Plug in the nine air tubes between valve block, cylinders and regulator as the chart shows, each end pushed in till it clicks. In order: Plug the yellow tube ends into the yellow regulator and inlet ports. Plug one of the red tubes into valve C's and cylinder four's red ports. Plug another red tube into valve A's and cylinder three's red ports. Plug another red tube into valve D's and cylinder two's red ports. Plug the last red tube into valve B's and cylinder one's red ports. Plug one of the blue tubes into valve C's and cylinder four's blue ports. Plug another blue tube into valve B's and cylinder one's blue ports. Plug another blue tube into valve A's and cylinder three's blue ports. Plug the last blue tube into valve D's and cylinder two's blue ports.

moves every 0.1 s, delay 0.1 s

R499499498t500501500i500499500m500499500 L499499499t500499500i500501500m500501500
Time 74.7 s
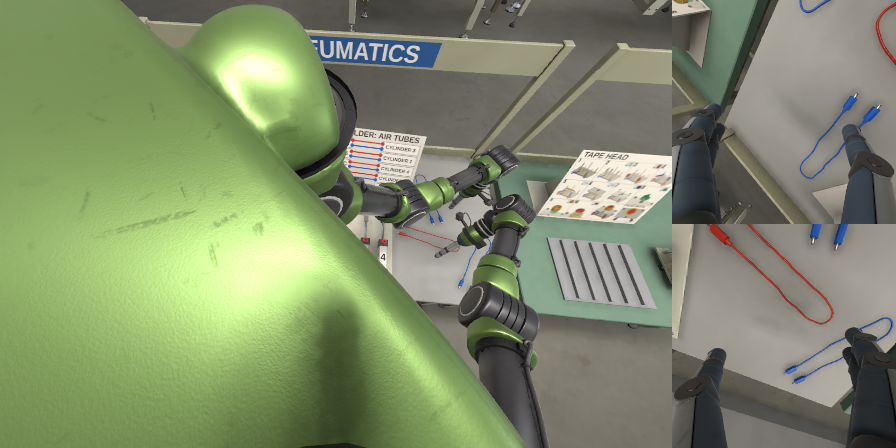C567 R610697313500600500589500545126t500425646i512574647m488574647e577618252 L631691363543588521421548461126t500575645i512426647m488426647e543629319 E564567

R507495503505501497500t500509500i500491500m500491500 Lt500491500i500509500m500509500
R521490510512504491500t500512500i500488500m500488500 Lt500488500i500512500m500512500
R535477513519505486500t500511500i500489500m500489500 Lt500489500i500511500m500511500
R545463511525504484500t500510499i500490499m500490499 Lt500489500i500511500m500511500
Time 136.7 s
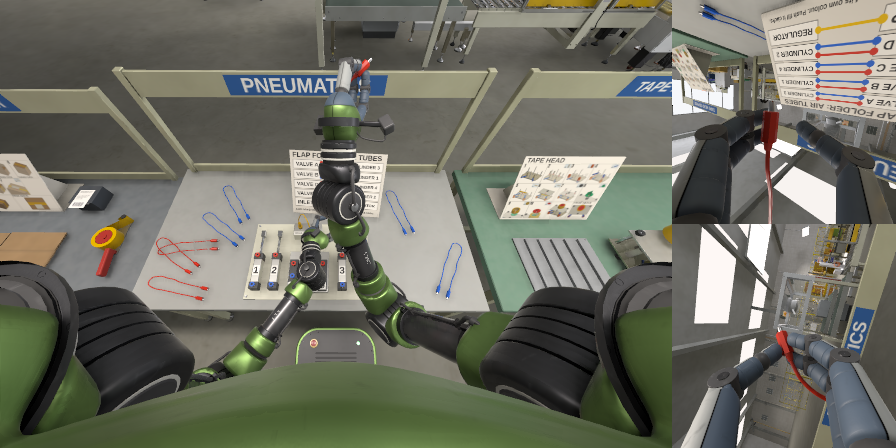C560 R510553360524478595529595514003t500491645i512512647m488509646e536650270 L500672355556521580418500558026t500522645i512479646m488479646e435653229 E500560

L495495491498499502500
L492491487495498505500
R501499498 L492487487491496509500
L495485490486496513500
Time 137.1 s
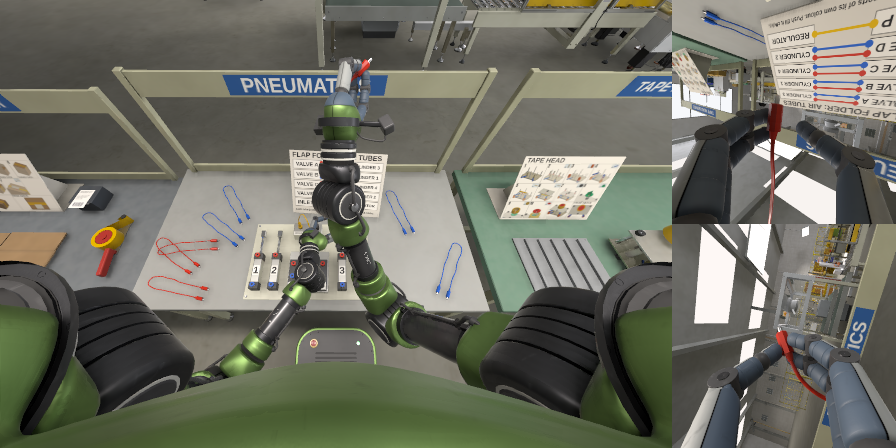C560 R510553360524478595529595514003t500491645i512512647m488509646e536650270 L498670353554526580417499556026t500522645i512479646m488479646e433653228 E500560

L498484493481497515500
L499484495478499515500
L500484496477502513500
L500485497479504511500
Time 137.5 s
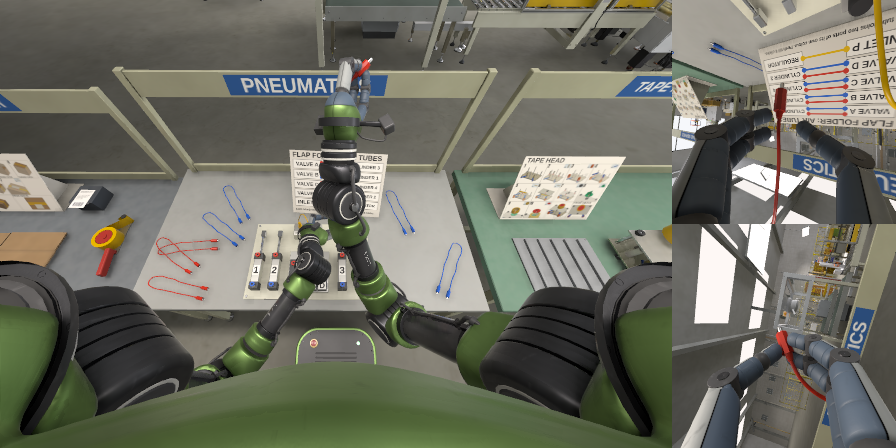C560 R510553360524478595529595514003t500491645i512512647m488509646e536650270 L496666351545551573416497554026t500522645i512479646m488479646e435653231 E500560

L500488497485504507500
L500493497491503504500
L500497498496501502500
hold
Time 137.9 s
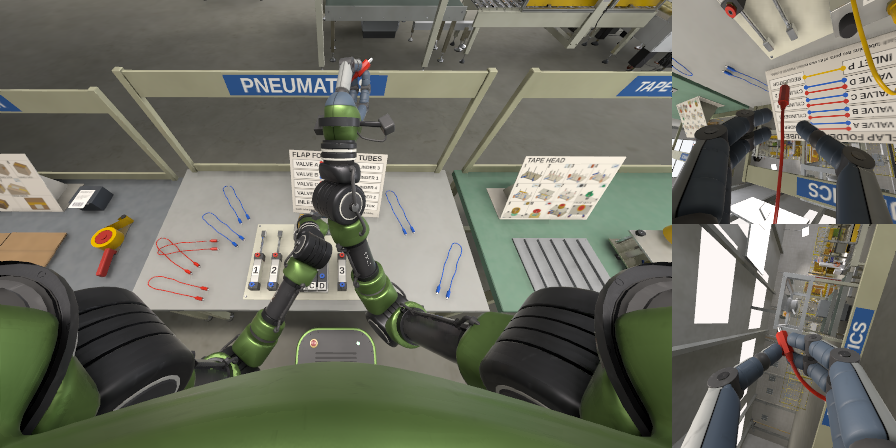C560 R510553360524478595529595514003t500491645i512512647m488509646e536650270 L496663349543566561418500558026t500522645i512479646m488479646e440655238 E500560

hold
hold
hold
hold
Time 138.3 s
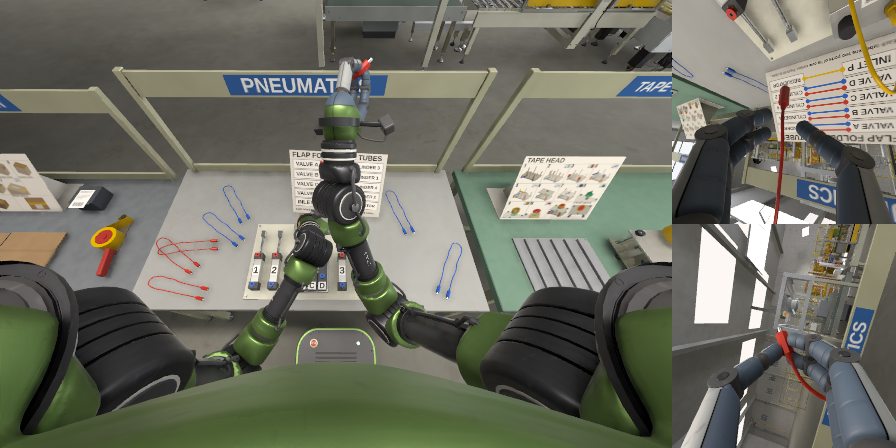C560 R510553360524478595529595514003t500491645i512512647m488509646e536650270 L496662350543567561418500558026t500522645i512479646m488479646e441655239 E500560

hold
R502499498 L502500499
hold
hold
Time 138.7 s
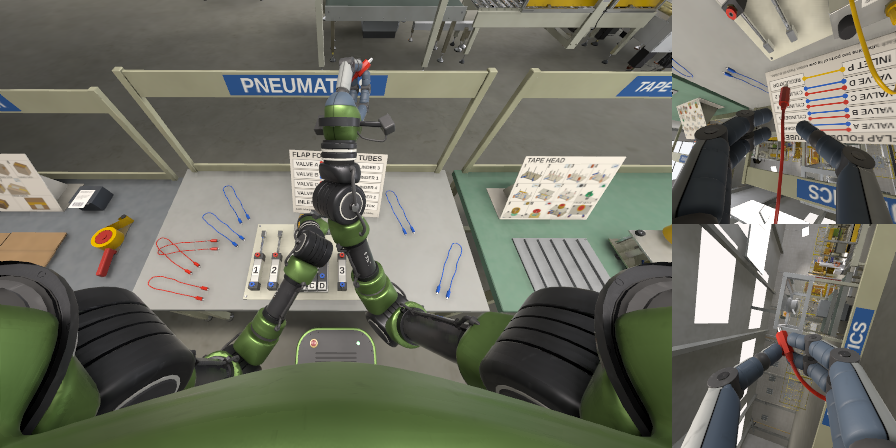C560 R511553360524478595529595514003t500491645i512512647m488509646e536650270 L496663350543567561418500558026t500522645i512479646m488479646e441655239 E500560

R501500499
hold
hold
hold
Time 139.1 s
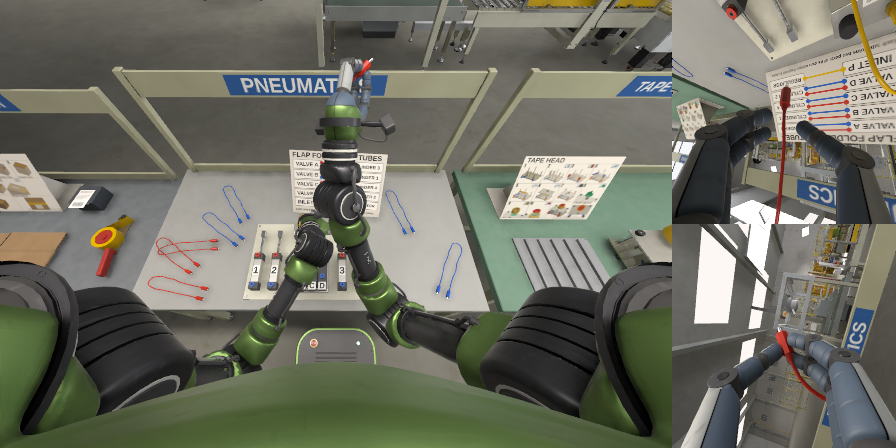C560 R511553360524478595529595514003t500491645i512512647m488509646e536650270 L497663350543567561418500558026t500522645i512479646m488479646e441655239 E500560

hold
hold
hold
hold
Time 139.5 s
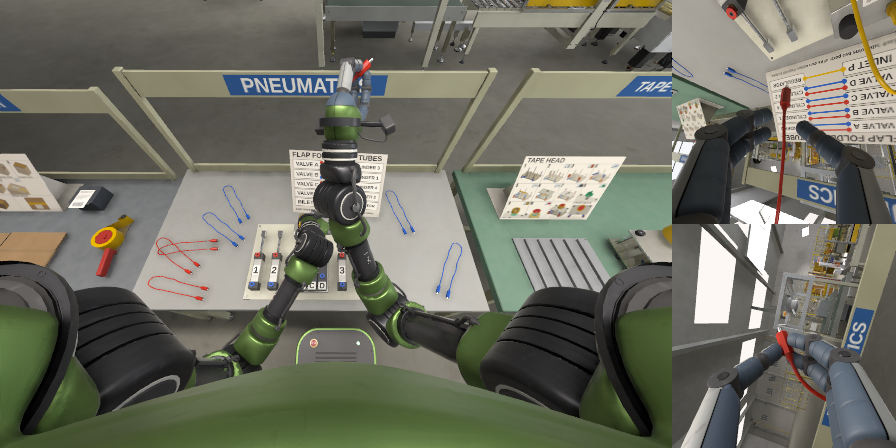C560 R511553360524478595529595514003t500491645i512512647m488509646e536650270 L497663350543567561418500558026t500522645i512479646m488479646e441655239 E500560

hold
hold
L499507498507502498500
L498515497513504496500
L498521498516506494500
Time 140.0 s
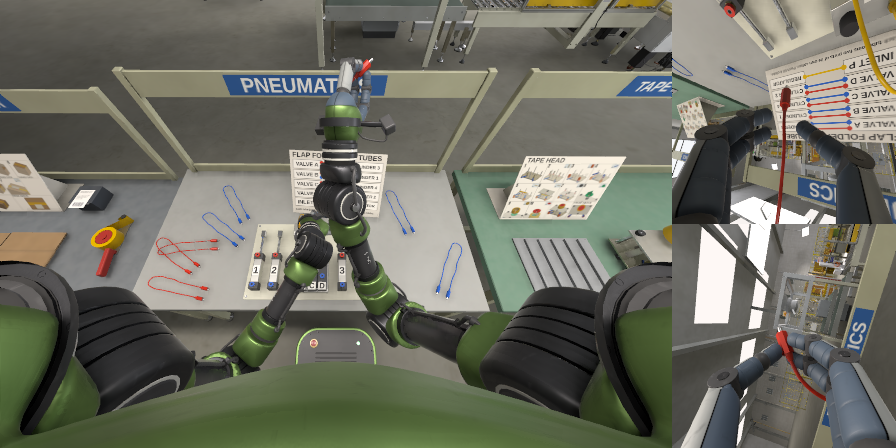C560 R511553360524478595529595514003t500491645i512512647m488509646e536650269 L496664350544564563419499558026t500522645i512479646m488479646e440655238 E500560

L501520500516507493500
L504517504511506494500
L507513506
L506508506
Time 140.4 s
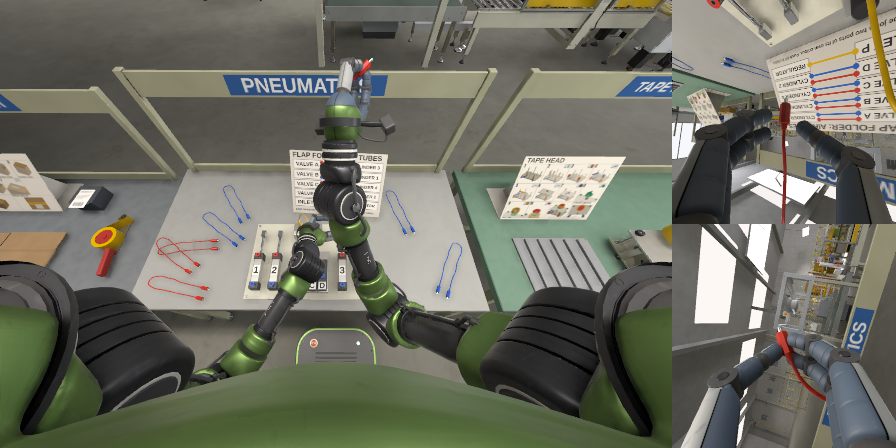C560 R511553360524478595529595514003t500491645i512512647m488509646e536650270 L497670351553550568423494564026t500522645i512479646m488479646e435653229 E500560

L505504504
hold
hold
L500499498
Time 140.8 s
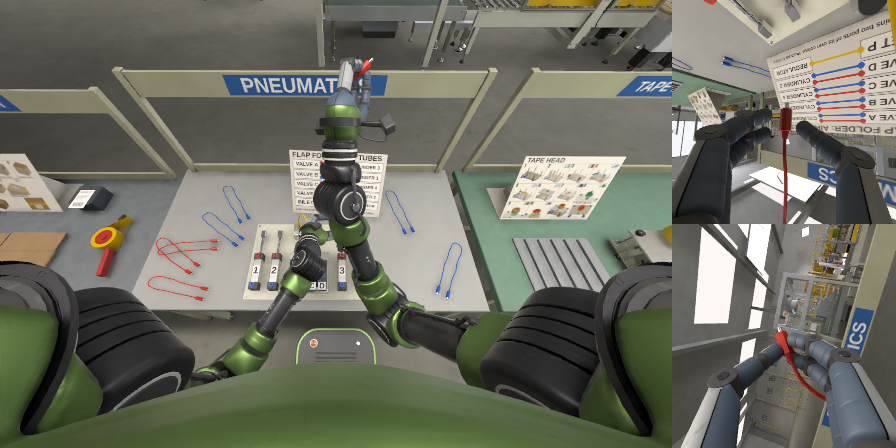C560 R511553360524478595529595514003t500491645i512512647m488509646e536650269 L498672352554549569423494564026t500522645i512479646m488479646e436653230 E500560

hold
hold
hold
hold
L501499501501500500500
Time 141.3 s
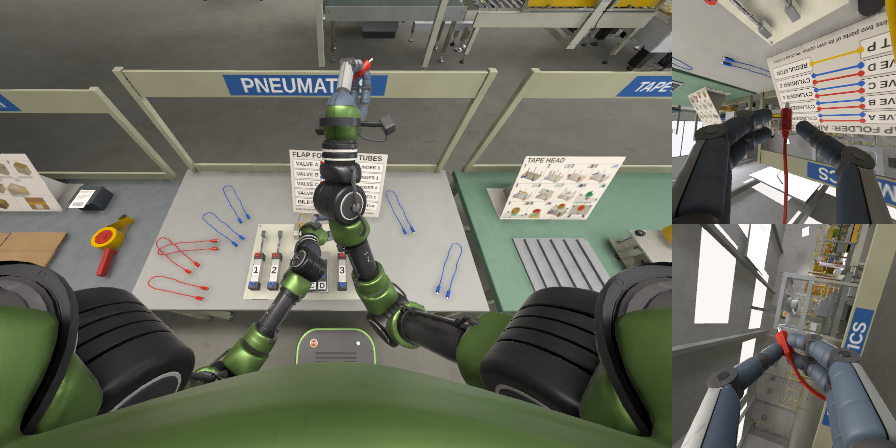C560 R511553360524478595529595514003t500491645i512512647m488509646e536650270 L498672352554549569423494564026t500522645i512479646m488479646e436653230 E500560

L502500502t500497500i500504500m500503500
L501500502t500496500i500505500
L501500501501500500500m500504500
Lt500496500i500505500m500504500
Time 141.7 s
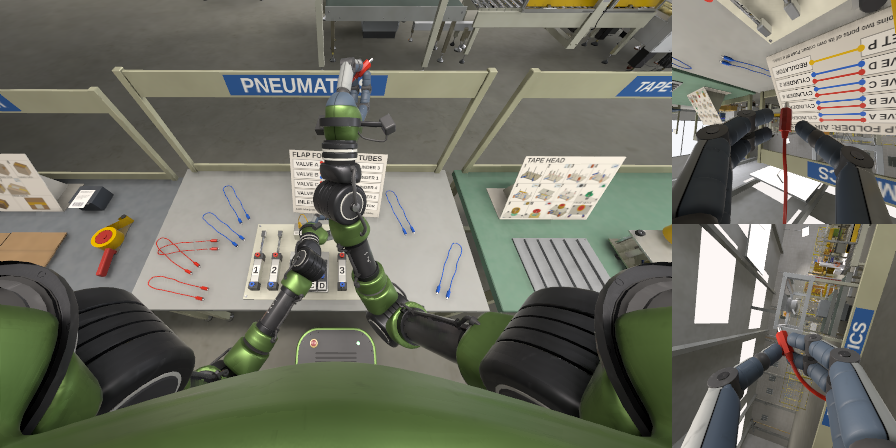C560 R511553360524478595529595514003t500491645i512512647m488509646e536650270 L499672353554549569423494564022t500520645i512481646m488481646e436653231 E500560

Lt500496500i500505500
Lt500496500i500505500m500504500
Lt500496500i500505500
Lt500496500i500505500m500504500
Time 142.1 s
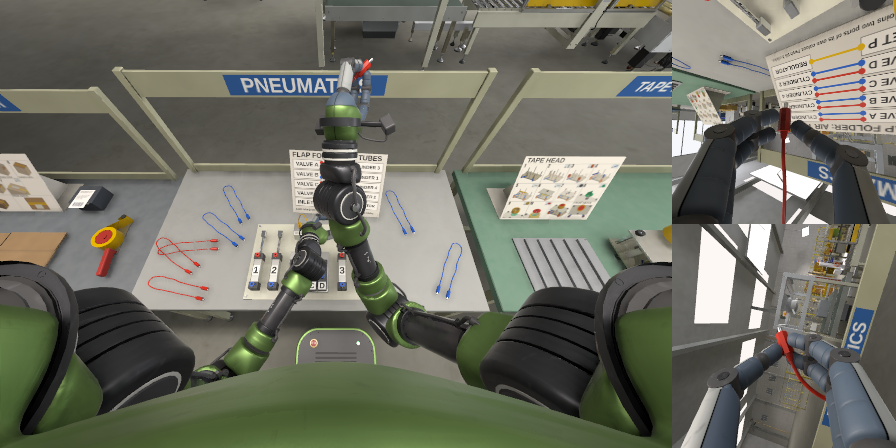C560 R511553360524478595529595514003t500491645i512512647m488509646e536650270 L499672353554548569423494564013t500516645i512487647m488484646e436653231 E500560

Lt500496500i500505500m500504500
Lt500501501i500502500
Lt500499500m500499500
Lt500494497i500505497m500503498
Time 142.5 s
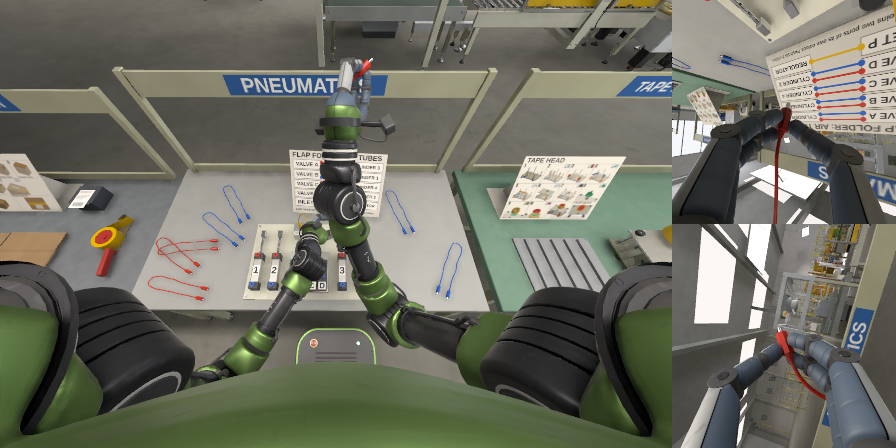C560 R511553360524478595529595514003t500491645i512512647m488509646e536650270 L499672353554548569423494564007t500513646i512490647m488488646e436653231 E500560

Lt500486494i500510496m500508497
Lt500483491i500513494m500512495
Lt500485493m500512495
hold
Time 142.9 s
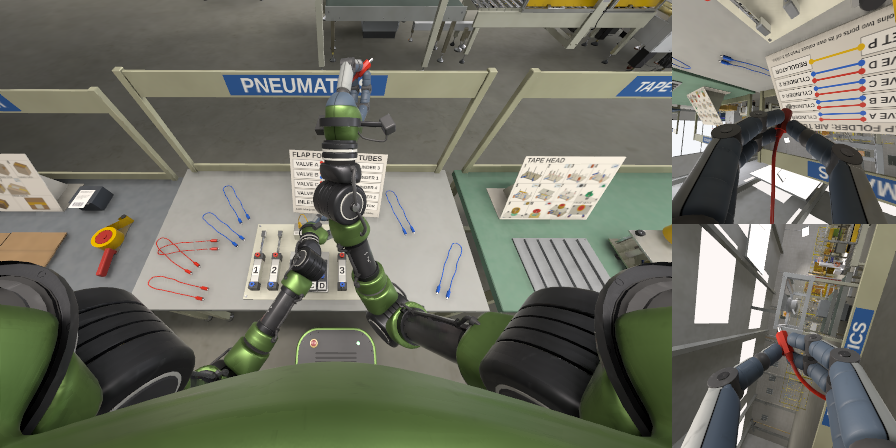C560 R511553360524478595529595514003t500491645i512512647m488509646e536650270 L499672353554548569423494564003t500510644i512492646m488488646e436653231 E500560

hold
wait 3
R514513499496499503500 L507498500499501500500
R529527501492499506500 L513498501499502500500
R544542502488499510500 L520497502498503500500
